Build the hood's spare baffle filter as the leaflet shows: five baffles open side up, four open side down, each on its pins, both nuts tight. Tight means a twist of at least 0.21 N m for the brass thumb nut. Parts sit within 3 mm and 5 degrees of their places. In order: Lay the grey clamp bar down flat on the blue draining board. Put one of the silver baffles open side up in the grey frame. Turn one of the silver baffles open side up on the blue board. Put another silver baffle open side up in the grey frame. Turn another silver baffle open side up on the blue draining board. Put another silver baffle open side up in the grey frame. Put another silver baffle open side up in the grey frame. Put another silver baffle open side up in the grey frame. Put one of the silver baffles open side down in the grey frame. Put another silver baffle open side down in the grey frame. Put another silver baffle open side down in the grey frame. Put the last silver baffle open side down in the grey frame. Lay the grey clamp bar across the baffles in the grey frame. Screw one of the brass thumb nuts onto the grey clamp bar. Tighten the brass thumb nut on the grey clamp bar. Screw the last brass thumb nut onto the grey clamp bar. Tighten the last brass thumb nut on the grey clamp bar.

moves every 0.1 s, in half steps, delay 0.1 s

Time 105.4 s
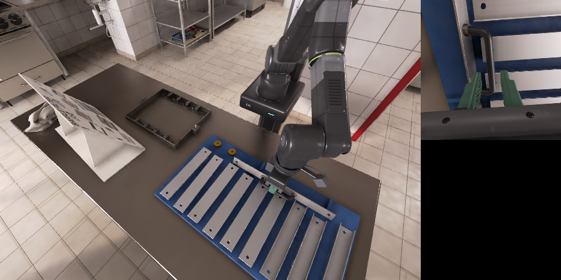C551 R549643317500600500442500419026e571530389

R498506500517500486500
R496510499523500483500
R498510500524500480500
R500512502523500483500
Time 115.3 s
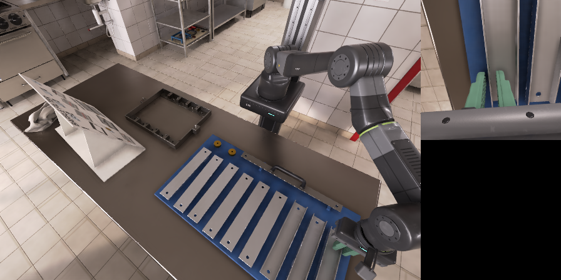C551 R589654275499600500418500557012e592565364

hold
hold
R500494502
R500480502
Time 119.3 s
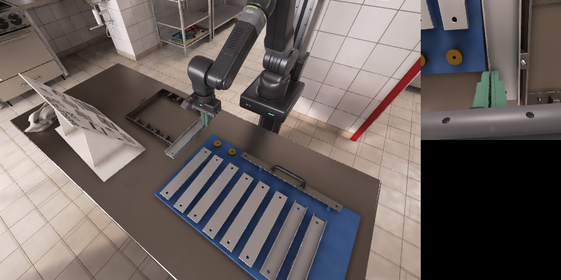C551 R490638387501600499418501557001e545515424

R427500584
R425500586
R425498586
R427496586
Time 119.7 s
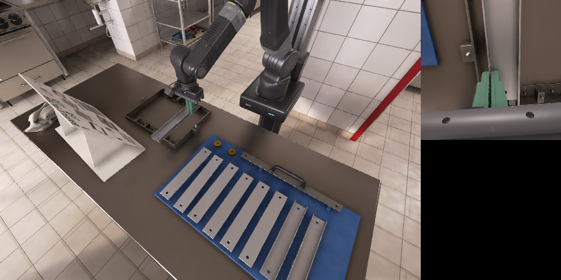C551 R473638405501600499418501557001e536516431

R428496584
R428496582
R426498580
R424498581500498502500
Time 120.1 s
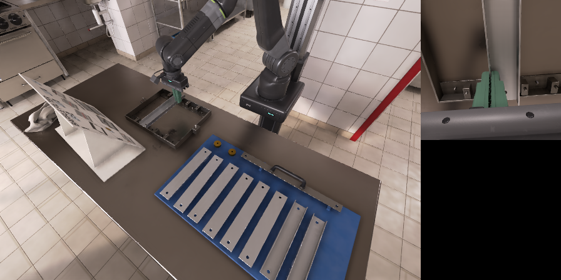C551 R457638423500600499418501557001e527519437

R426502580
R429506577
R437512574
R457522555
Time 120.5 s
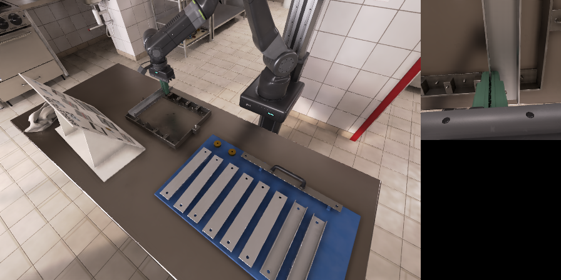C551 R441639439500600499417501556001e515525443

R478530531
R492520512
hold
hold
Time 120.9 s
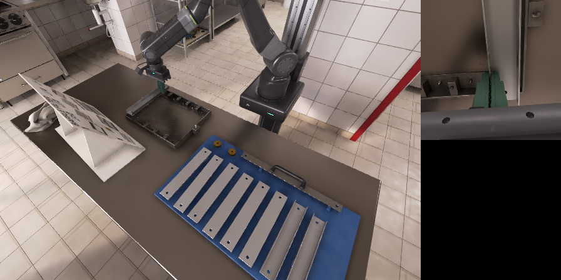C551 R438644444500600499418500557001e511528444

hold
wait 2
R506498499
hold
R504498499500500500500
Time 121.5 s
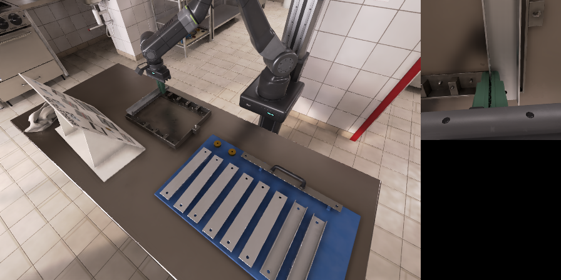C551 R438644443500600500418500557001e511528444

hold
R502498500
R502500500
R502514498
R500532498
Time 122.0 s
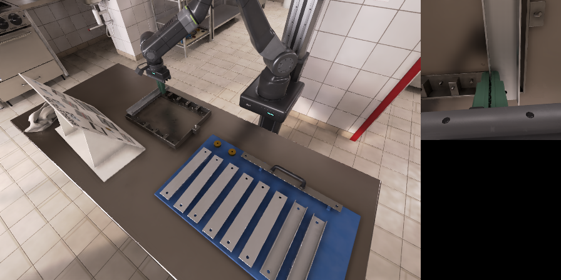C551 R438644443500600500418500557001e510528444

R500538498
R502532500
R502526500
R502520500
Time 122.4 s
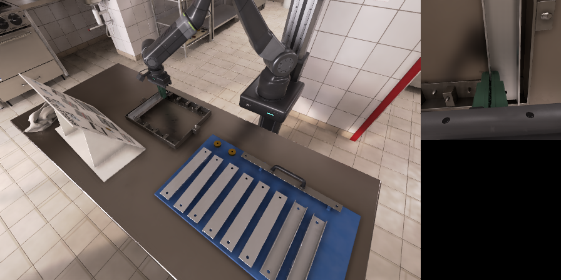C551 R438652443500600500418501557001e507532443

R502512500
hold
hold
hold
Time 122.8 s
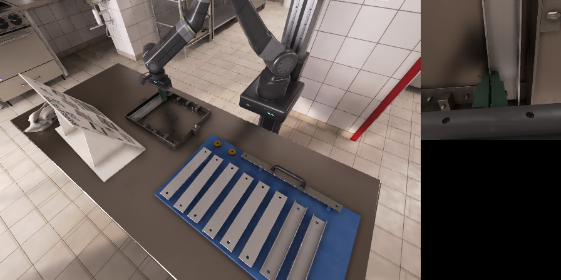C551 R438655443500600500418500557001e506533443

R504498499500500500515
R504498499500500500509
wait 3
R502498502
R500488502
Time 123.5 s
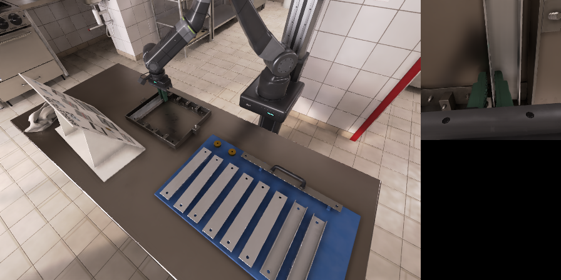C551 R438655443500600500418500557010e506533443

R500468500
R506444490
R521422473
R534426451500500500538
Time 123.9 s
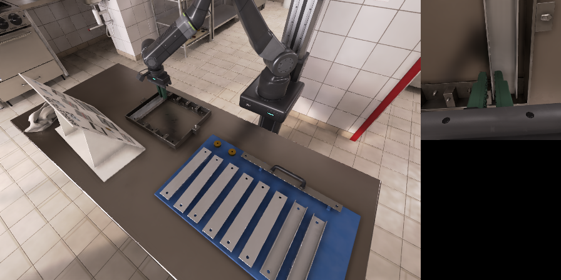C551 R438646441500600500418500557010e512527443

R547452428
R556478412500502500500
R561494404
R561498404
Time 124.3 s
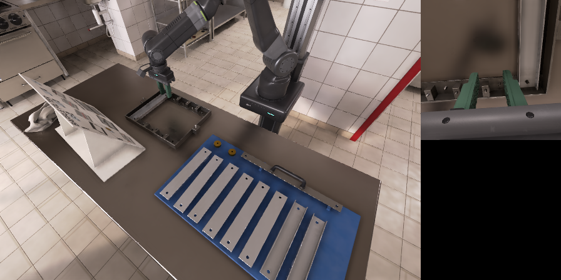C551 R449637425500600500418500558048e522522436

R563500404
R563498404
R563500406
R563502408500502500500
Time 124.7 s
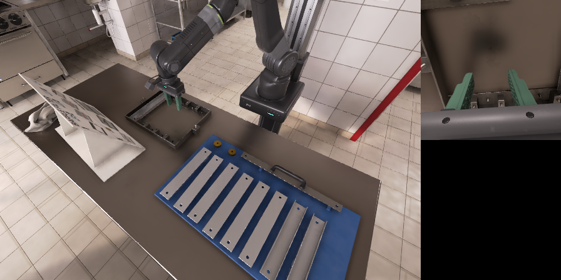C551 R462638404500600500418500558048e530520428

R562500408
R561498406
R561496406
R559496407
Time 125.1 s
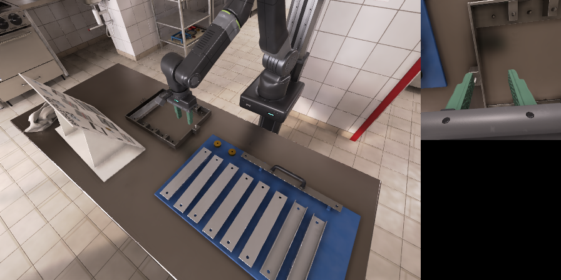C551 R475638384500600501419499558048e537520419

R557498407498502498500
R554512412
R550532419
R539546436
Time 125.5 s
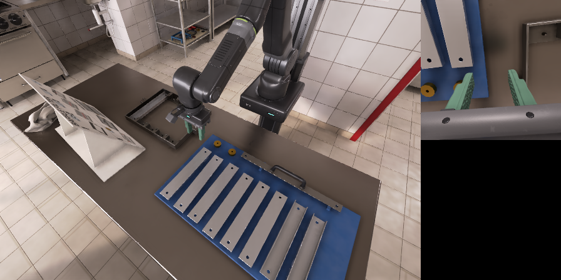C551 R486640364500600500419500559048e541523409

R526548459
R514536480
R505516495
hold
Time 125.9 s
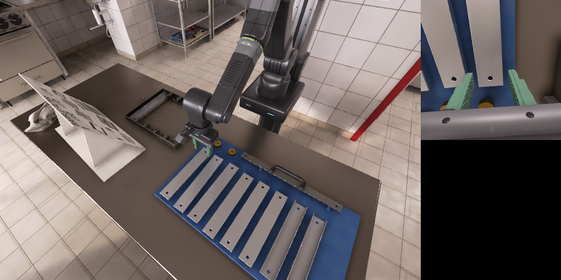C551 R491649356500600500419500559048e541527403

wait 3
R500500502
hold
hold
R500498502
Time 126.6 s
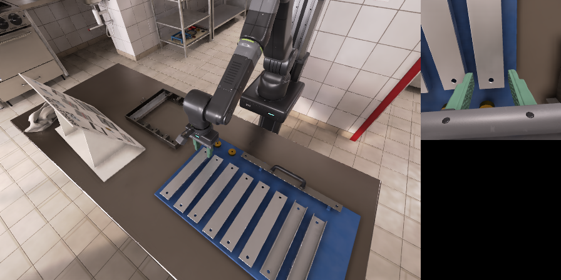C551 R491649356500600500419500559048e541527403

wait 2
R500498502493500506500
R502498502486500511500
R502500502481502515500
R502506500477502517500
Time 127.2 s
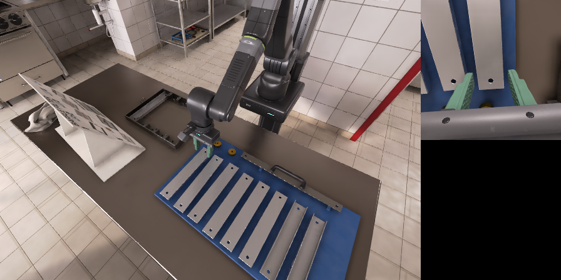C551 R491649356494599491420500560048e543525406

R500512498476500520500
R500516500476500520500
R500514500479500515500
R500510500482500512500
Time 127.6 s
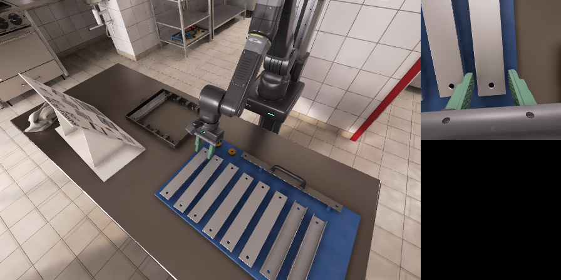C551 R491652356481595475420500560048e544523408

R500506500490500508500
hold
hold
R502498502500500500460
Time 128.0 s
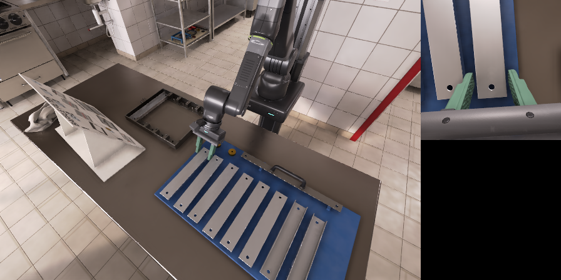C551 R491653355477593470420500560048e545523407

R502498502500500500460
R500498502500500500460
R500498502500500500460
hold
hold
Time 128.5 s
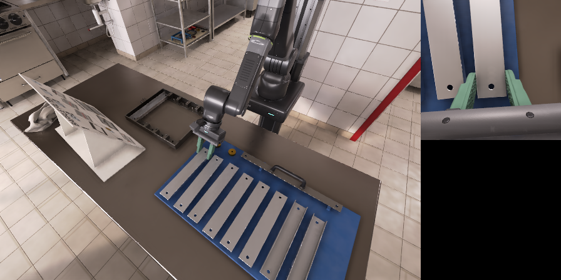C551 R491653355477593470420500560039e545523408

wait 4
R498478500500500500509
R498456498
R496440493
R493432487
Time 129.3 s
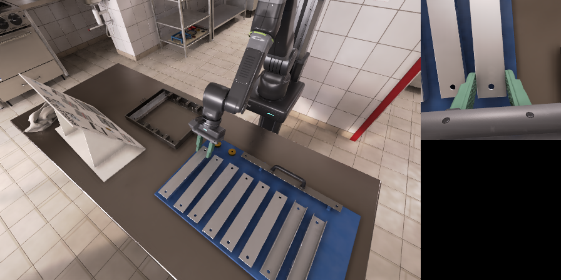C551 R490647355478593471420500560039e547520412

R488422482
R483414479
R483410477505500497500
R485408481512500491500
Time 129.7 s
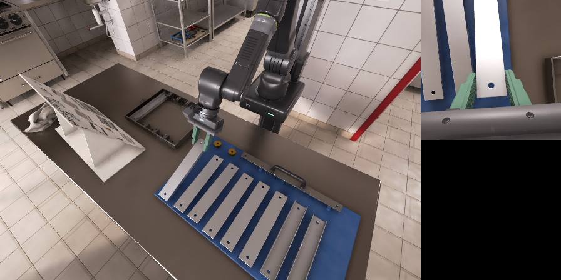C551 R487630351478593471420500560040e551516418

R488406484517500486500
R490408490523500483500
R492410493526500480500
R495414495526500480500
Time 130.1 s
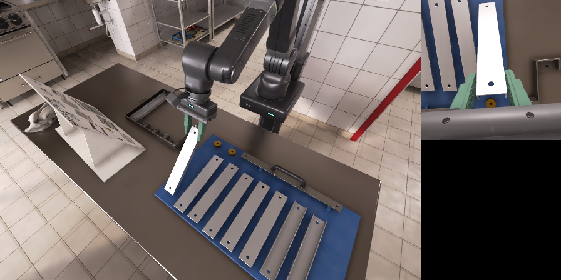C551 R485610348489598485420500560040e550516417

R497428497523500483500
R499450496516500488500
R500474498509500494500
hold
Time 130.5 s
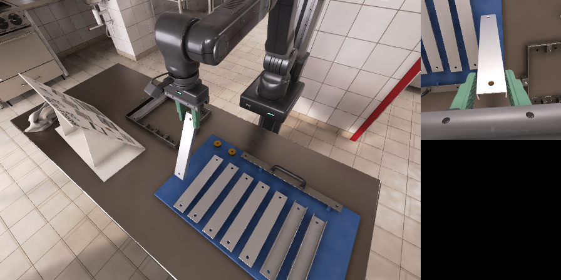C551 R484597346499600500420500560040e546520413

hold
hold
hold
R509486512507500494500
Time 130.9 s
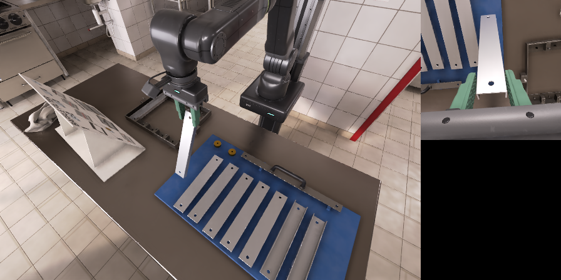C551 R484597346500600500420500560040e546520412

R517476523516500488500
R523482530523500485500
R526496533525498482500
R526506535526498480500
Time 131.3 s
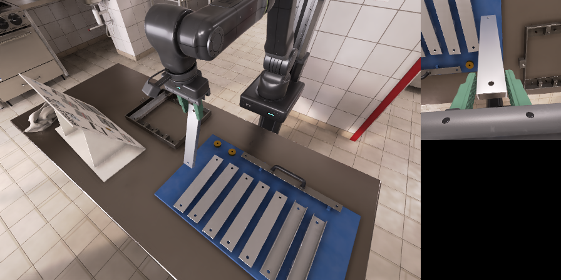C551 R488594352510598515419499559040e545522410

R525510538526500480500
R522516534523500483500
R519516529519500485500
R513510520512500491500
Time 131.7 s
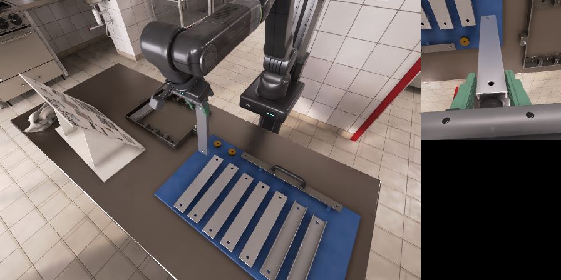C551 R493597359523592532419500559040e542525406

R506502507
hold
hold
R500512498
R494526493
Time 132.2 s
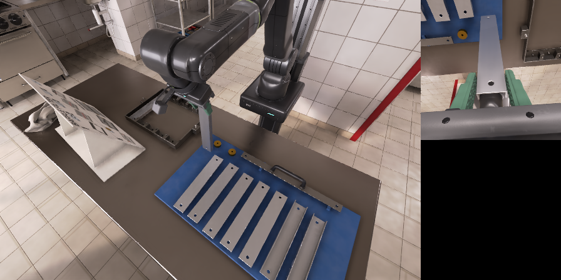C551 R493598359524591533419500559040e542525405

R481524478498500502500
R467516460495500503500
R456512440491500506500
R449522427490500508500
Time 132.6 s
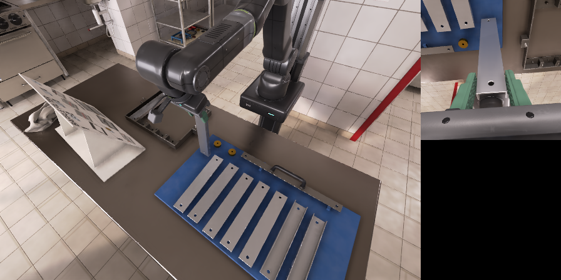C551 R488602353523592531419500559040e537532399

R446532424490500508500
R447544430489500507500
R451554435489500507500
R452564439488500509500
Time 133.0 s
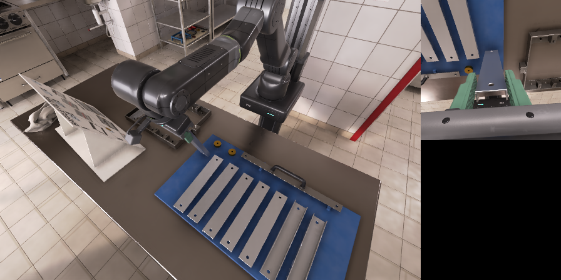C551 R476609337518595525419500559040e529547388

R457570444488500509500
R462574449486500511500
R467578454484500512500
R470582458482500512500
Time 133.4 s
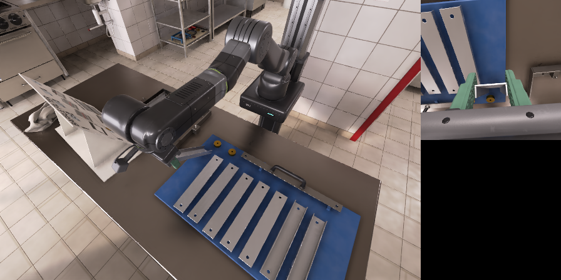C551 R467625325512598517419500559040e524560381

R474588465482500512500
R479590472484500512500
R486578483486500511500
R493564489488500509500
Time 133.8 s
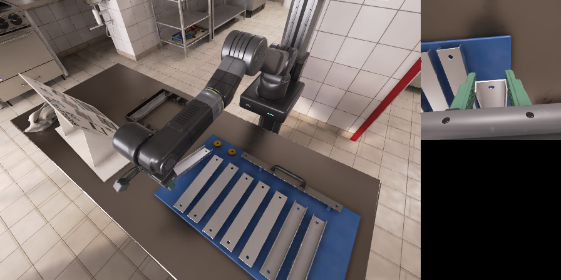C551 R462644318504600506419500559040e523565379

R499550496491500506500
R502542498493500506500
R502524500
hold
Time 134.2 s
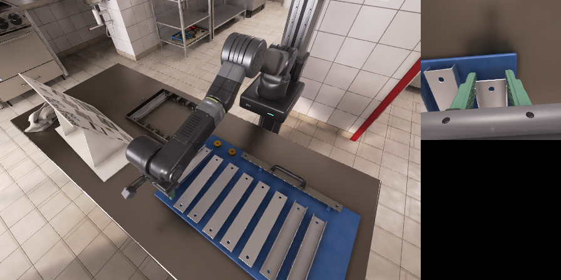C551 R461654316500600501419500559040e523565379

hold
R500498502500500500515
R500498502500500500510
hold
hold
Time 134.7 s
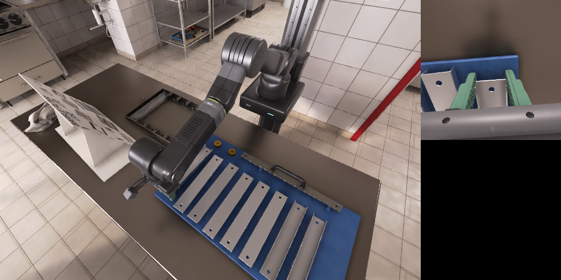C551 R461655316500600500419500559040e523565379

hold
hold
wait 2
R502496502
R503478503
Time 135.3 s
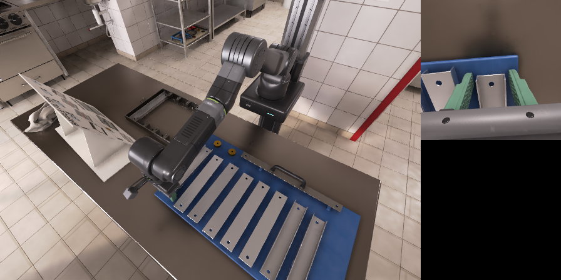C551 R461654316500600500419500559050e523565379

R508462508
R529462530
R551474554500500500462
R563484570
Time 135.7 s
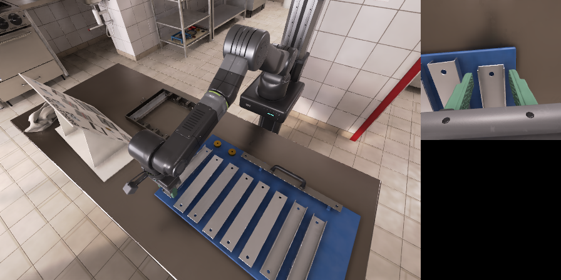C551 R465648321500600500419500559050e527553384

R566492577
R571494578
R573494578
R572496574
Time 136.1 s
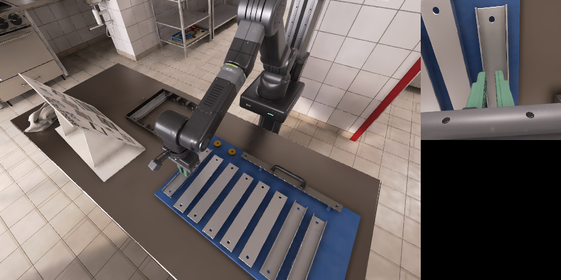C551 R480647337499600500419500559012e536536394

R564500566
R548504551
R531508536
R515506519
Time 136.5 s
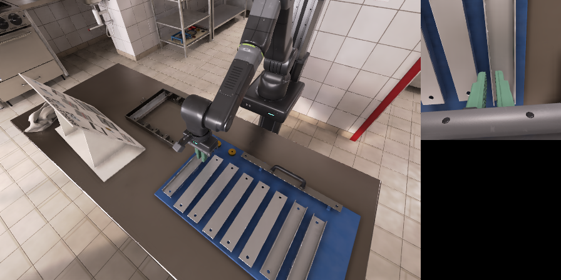C551 R492647349499600500419500559012e542529401

hold
hold
R502500502
R503500503
R504508507
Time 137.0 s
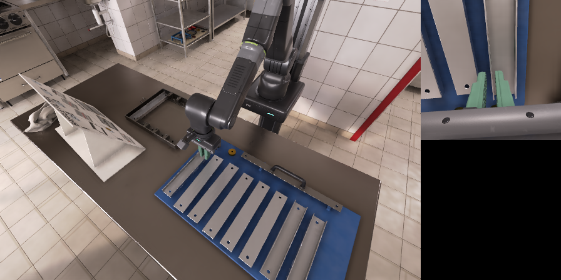C551 R493648351500600500419500559012e542528401

R505516511
R504524509
R503524503
R502514502
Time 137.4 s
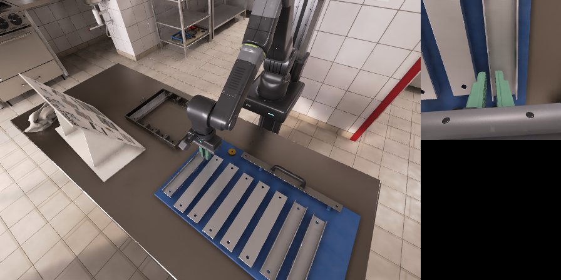C551 R493652352500600500419500559012e541530399

hold
hold
R500498502500500500488
hold
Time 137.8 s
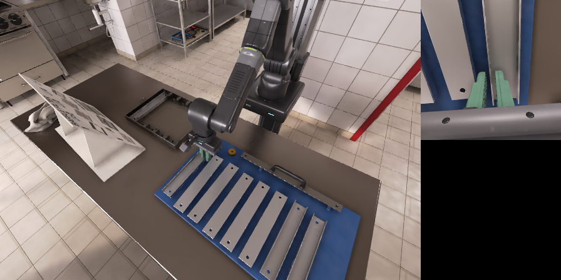C551 R494653352500600500419500559012e541530399

hold
hold
R502490502
R502474500
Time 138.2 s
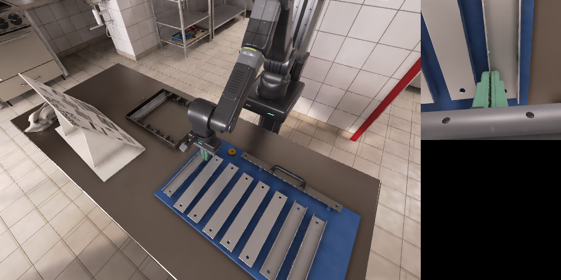C551 R494653352500600500419500559001e541530400

R502452500
R502436502
R503436503
R500448502
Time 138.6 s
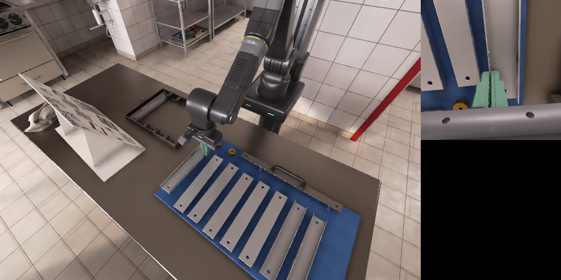C551 R494641352500600500419500559001e544525405

R500468500
R500486500
hold
hold
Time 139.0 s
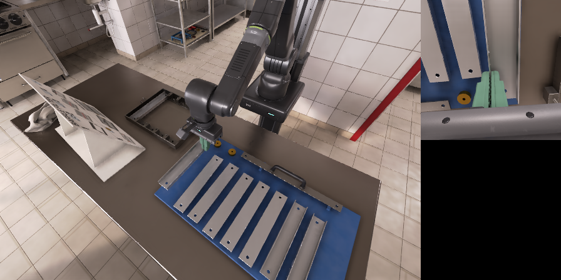C551 R494637352500600500419500559001e545524406

hold
R490498521
R477498544
R465498571498500500500
R456498588
